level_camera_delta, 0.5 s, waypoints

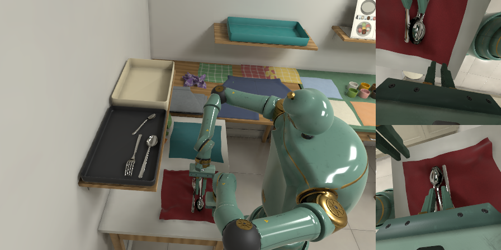R 107 989 640, -4 81 -59, -100 0 6, 16. L 170 968 526, 0 100 0, 100 0 -4, 14. Base. Camera 1028, 4 68 73, 100 -5 0

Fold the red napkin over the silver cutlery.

R505487512507500500525 L502502503500500500527 B500500500
